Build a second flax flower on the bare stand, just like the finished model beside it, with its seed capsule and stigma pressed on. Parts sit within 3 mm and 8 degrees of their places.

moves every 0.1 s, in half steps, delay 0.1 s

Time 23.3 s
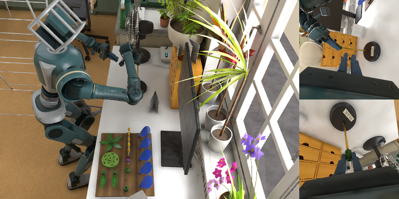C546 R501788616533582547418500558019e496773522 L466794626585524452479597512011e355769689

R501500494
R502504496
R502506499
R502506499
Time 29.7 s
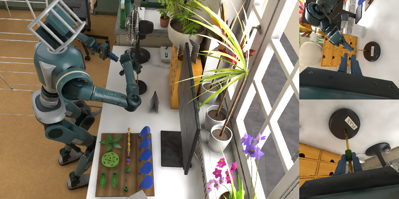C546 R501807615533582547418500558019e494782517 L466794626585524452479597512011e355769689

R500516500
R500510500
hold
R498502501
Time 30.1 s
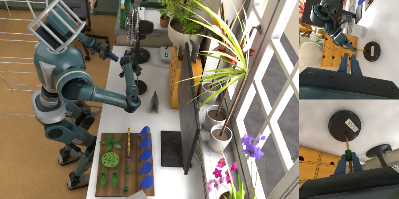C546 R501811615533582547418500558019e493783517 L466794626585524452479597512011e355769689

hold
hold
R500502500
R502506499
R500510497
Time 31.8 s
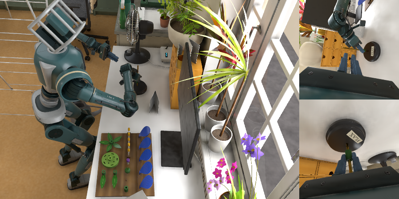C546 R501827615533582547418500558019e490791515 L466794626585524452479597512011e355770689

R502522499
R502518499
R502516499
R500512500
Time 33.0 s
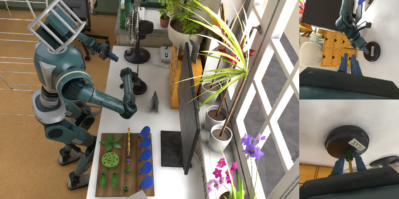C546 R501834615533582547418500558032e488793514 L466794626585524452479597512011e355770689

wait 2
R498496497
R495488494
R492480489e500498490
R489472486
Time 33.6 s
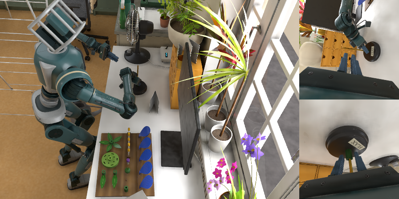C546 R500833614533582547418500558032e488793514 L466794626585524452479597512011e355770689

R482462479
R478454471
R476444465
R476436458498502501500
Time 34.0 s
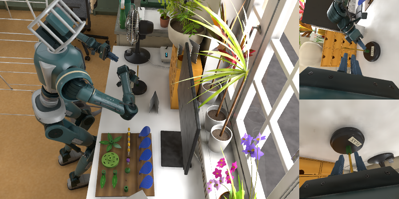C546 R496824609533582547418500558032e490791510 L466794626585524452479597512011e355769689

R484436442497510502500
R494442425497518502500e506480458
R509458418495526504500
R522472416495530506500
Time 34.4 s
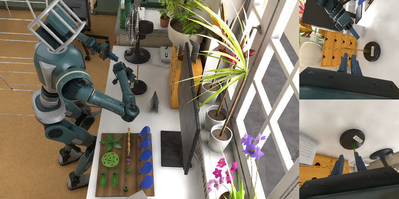C546 R493810595536583542424500565032e492785503 L466794626585524452479597512011e355770689

R531484417495532506500
R531492417494534505500
R528498417494536505500
R527498420496534505500
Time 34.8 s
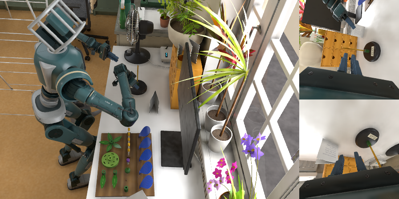C546 R499807577541586530442500582032e491782491 L466794626585524452479597512011e355770689

R527498420498534507500
R529498421498534507500
R529496421496534505500
R527494420496534505500
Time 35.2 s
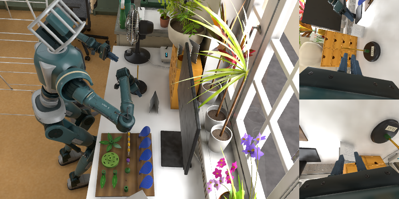C546 R504807561543588519462499593032e487778479 L466794626585524452479597512011e355770689

R521494422496534505500
R517494422499534506500
R512496426501534504500
R508498427500534503500
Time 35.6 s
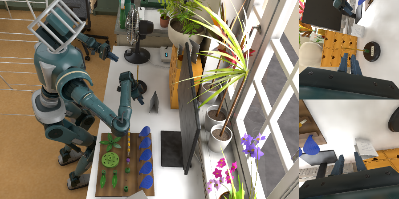C546 R510805542542590505490499600032e482772467 L466794626585524452479597512011e355770689

R505498426500534503500
R502500426500534503500
R500500430498534501500
R499500431498534501500
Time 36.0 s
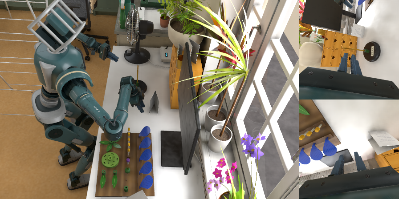C546 R510805525541591494516499599032e474766457 L466794626585524452479597512011e355770689

R493500430498534501500
R490500430500534500500
R487504432500534500500
R487506435499534498500
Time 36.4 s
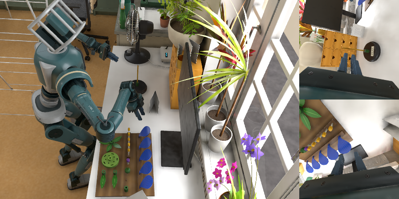C546 R508805510537591484541499591032e466759449 L466794626585524452479597512011e355770689

R484506435499534498500
R481506434499534498500
R477508435499534498500
R476510438497532500500
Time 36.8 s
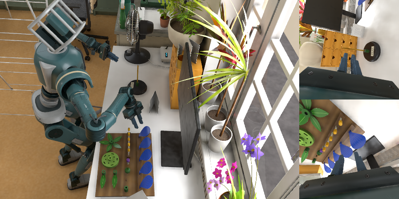C546 R504807496533591474563499577032e457750443 L466794626585524452479597512011e355770689

R476506438496532498500
R475504436496534498500
R474504435498534497500
R471506434499534498500
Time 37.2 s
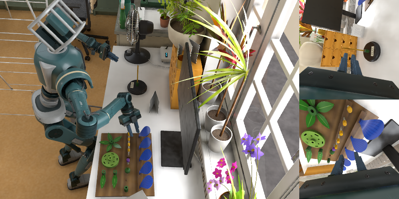C546 R499808482527590464581500559032e448741441 L466794626585524452479597512011e355770689

R471506434497534500500
R471506434496534498500
R473506433496534498500
R474506435497534500500
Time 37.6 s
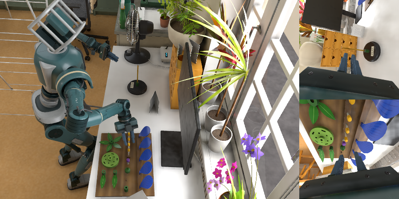C546 R492810467518588457593499536032e439732440 L466794626585524452479597512011e355770689

R469508436497534500500
R462514439494534499500
R449524446493532500500
R438536454493532500500
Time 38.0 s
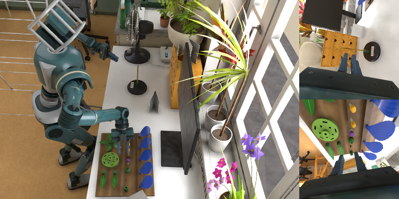C546 R484812454506587451599499511032e433727440 L466794626585524452479597512011e355770689

R433546467493528500500
R436550481493522500500e505506496
R443546488494516499500
R451538492496514501500
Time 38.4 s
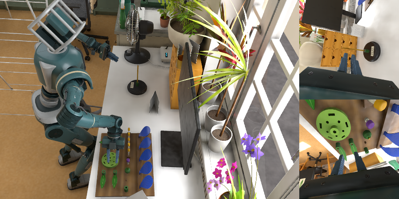C546 R470822447496584446600499492032e433725441 L466794626585524452479597512011e355770689

R460532493496512501500
R469526496496508501500
R478516497498506501500
R485508496
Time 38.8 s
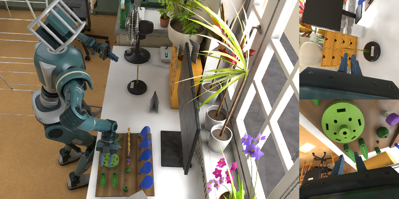C546 R462829446491582444599499484032e435727440 L466794626585524452479597512011e355770689

R492504499500502500500
R497502500
R500500500
hold
hold
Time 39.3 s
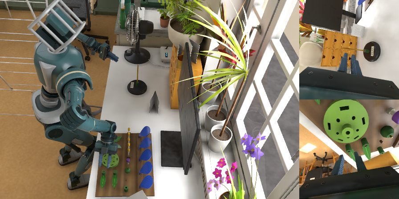C546 R460830446491582444598499482032e436728440 L466794626585524452479597512011e355770689

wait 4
R502504499
R500508497
R499512496
R497518492
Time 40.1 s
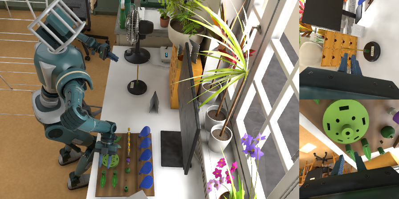C546 R460831445490582444598500482032e436728440 L466794626585524452479597512011e355770689

R499524488
R500528487
R500528487
R498524491
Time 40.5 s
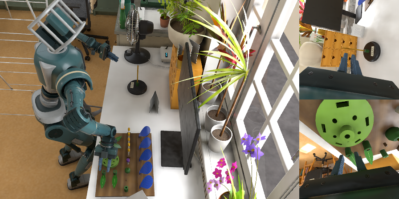C546 R460836443490582444598499482032e439730440 L466794626585524452479597512011e355770689

R498516494
R500510497
hold
hold
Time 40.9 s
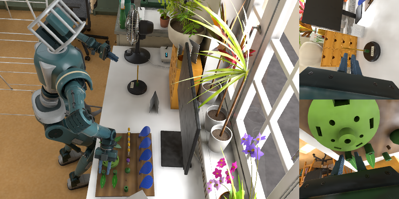C546 R460839442491582444598499483032e441733440 L466794626585524452479597512011e355770689

hold
R497500500500500500494
hold
R497500500
R498500501500500500494
hold
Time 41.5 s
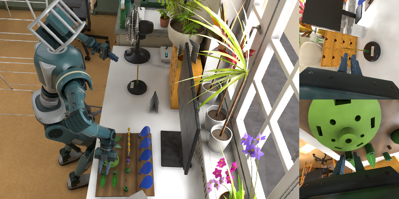C546 R460839442491582444598499483026e441732440 L466794626585524452479597512011e355770689

R500500500500500500494
hold
hold
hold
R500494500500500500494
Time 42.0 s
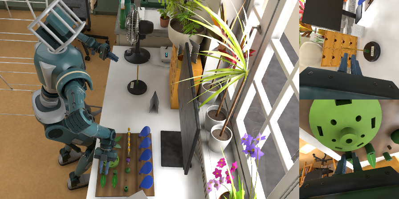C546 R460839442491582444598499483018e441732440 L466794626585524452479597512011e355770689

R500486500
R499474498
R499462498e471476502
R501448502
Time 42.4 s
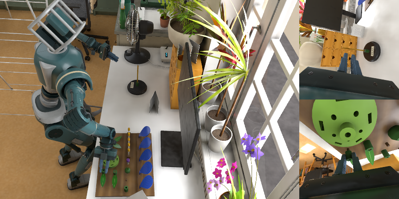C546 R460836442491582444598499483018e439730440 L466794626585524452479597512011e355770689

R508440504500498500500
R526436508500492500500
R546434515500486500500
R564442522503480500500
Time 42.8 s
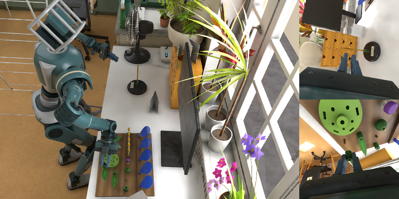C546 R463822443493583444599499487018e431722442 L466794626585524452479597512011e355769689

R577450530503476500500e502508496
R583452538503474500500
R582454546503470500500
R570460553502466499500
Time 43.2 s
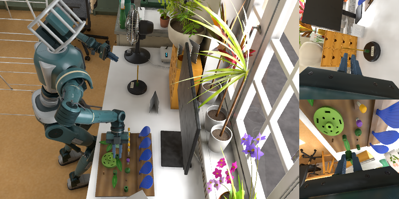C546 R480810450503584446600500505018e431722441 L466794626585524452479597512011e355769689

R558468557502464499500
R547476560503466500500
R541478562503466500500
R537480562503464500500
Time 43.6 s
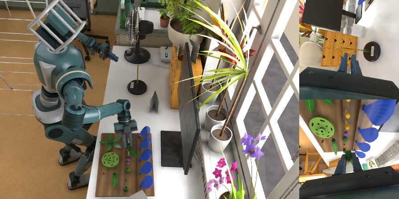C546 R492804463517585450595500531018e437727441 L466794626585524452479597512011e355769689

R531482562503466500500
R531484562503466500500e529534498
R531486562503466500500
R532486563504464502500
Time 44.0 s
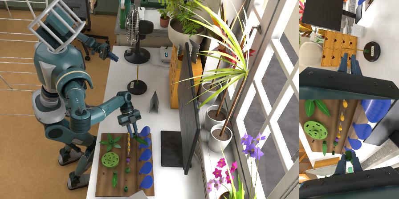C546 R500800476529586457584499555018e443733440 L466794626585524452479597512011e355769689

R531486564502464503500
R529484566501464502500
R528482564501466502500
R524480562501466502500
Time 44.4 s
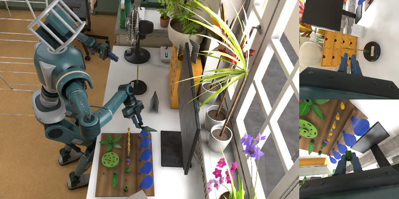C546 R506796491537587468566500575018e452742442 L466794626585524452479597512011e355769689

R522482566501466502500
R521482569501466502500
R523484570501464502500
R518484571502464499500
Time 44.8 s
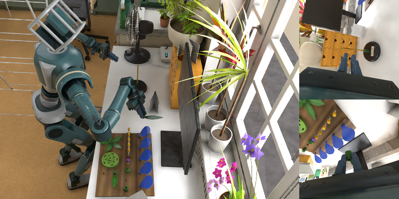C546 R512792505543588479544500590018e462754446 L466794626585524452479597512011e355769689

R512486573500466500500
R508486571500466500500
R507484572500464500500e542526543
R504486569500466500500e536508538
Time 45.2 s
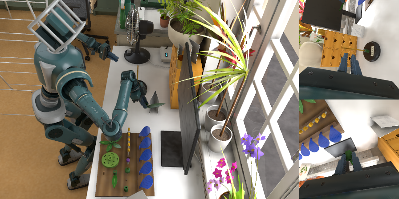C546 R514789521547588492518500598018e473766456 L466794626585524452479597512011e355769689

R503488570500466500500
R502494573502464499500e533508540
R500496577502464499500e533500540
R497490577502466499500
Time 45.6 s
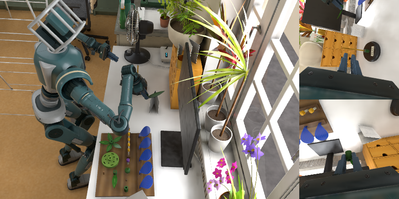C546 R515787535547588503495500600018e481768465 L466794626585524452479597512011e355769689

R496488578502466499500
R493490578500464497500
R490490577500464497500
R489488578503466498500
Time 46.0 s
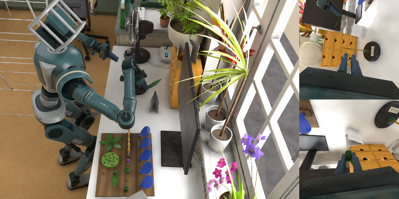C546 R514785552546587515468500595018e488769476 L466794626585524452479597512011e355769689

R487490580503466498500
R487492582502464496500
R485492581502466496500
R483490580503466498500
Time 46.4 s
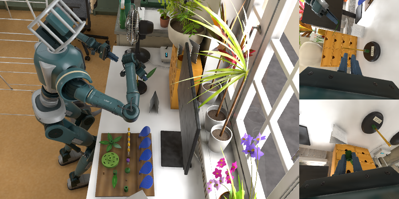C546 R511782572541586530442500581018e493770488 L466794626585524452479597512011e355769689

R480486580503464498500
R479488583503464498500
R480490580503466498500
R479492578503466498500
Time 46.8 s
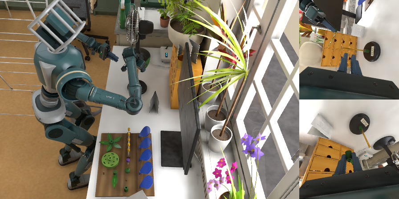C546 R507780591533585541422500563018e497770500 L466794626585524452479597512011e355769689

R479492576506466498500
R479492573506466498500
R481496569503468498500
R486506558502474499500
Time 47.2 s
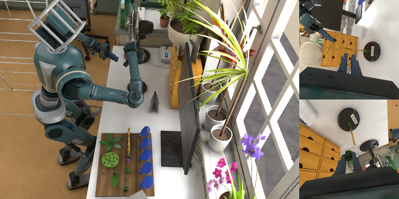C546 R503778607522583551409500541018e498769512 L466794626585524452479597512011e355769689

R489516546503480500500
R492530526503488500500e494524512
R496538508
R500530500
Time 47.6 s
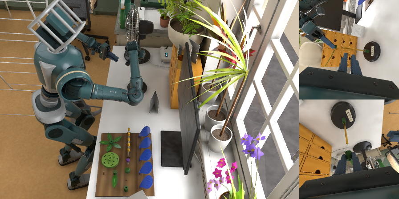C546 R501783616516583554404499529018e497771518 L466794626585524452479597512011e355769689

R502518499
R502508499
hold
hold
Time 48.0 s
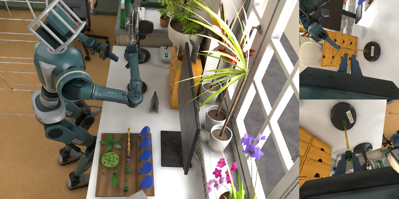C546 R501787615516582554404499529018e496774517 L466794626585524452479597512011e355769689

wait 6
R498502501
hold
R498506501
R498508501
R497508500
